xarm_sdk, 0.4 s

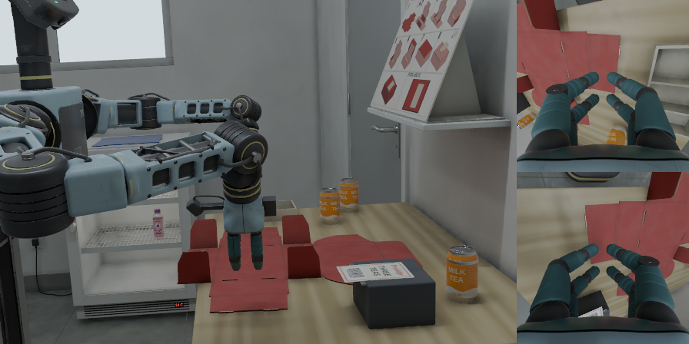R 450 -251 101, 2 37 -93, 5 93 37, 9, tips 19 -13 131, 19 13 131, -19 13 131, -19 -13 131. L 475 282 101, -3 -37 -93, 5 93 -37, 10, tips 19 13 131, 19 -13 131, -19 -13 131, -19 13 132. Base. Camera 429 -1242 433, 5 98 -18, 100 -6 -5
right.set_servo_cartesian([449.7, -250.6, 100.5, 158.0, 0.1, 176.9])
right.set_gripper_position(70)
right.move_thumb(19.0, -12.9, 130.8)
right.move_index(18.6, 12.6, 130.8)
right.move_middle(-18.6, 12.8, 131.0)
right.move_ring(-18.6, -12.7, 130.8)
left.set_servo_cartesian([475.1, 282.2, 101.4, -158.0, -0.3, 176.7])
left.set_gripper_position(75)
left.move_thumb(18.5, 13.1, 131.2)
left.move_index(18.6, -12.9, 130.8)
left.move_middle(-18.6, -12.9, 131.0)
left.move_ring(-18.6, 13.2, 131.6)
base.move(0.0, 0.0, 0.0)

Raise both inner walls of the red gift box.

right.set_servo_cartesian([445.8, -262.2, 72.0, 158.0, 0.1, 176.6])
right.set_gripper_position(71)
right.move_thumb(18.9, -12.8, 130.7)
right.move_index(18.6, 12.9, 130.9)
right.move_middle(-18.6, 13.3, 130.7)
right.move_ring(-18.6, -12.9, 130.6)
left.set_servo_cartesian([474.1, 279.8, 71.1, -160.9, -0.1, 176.7])
left.set_gripper_position(78)
left.move_thumb(18.5, 12.9, 131.2)
left.move_index(18.6, -13.2, 130.9)
left.move_middle(-18.6, -12.6, 131.3)
left.move_ring(-18.6, 13.1, 131.7)
base.move(0.1, -0.1, 0.0)
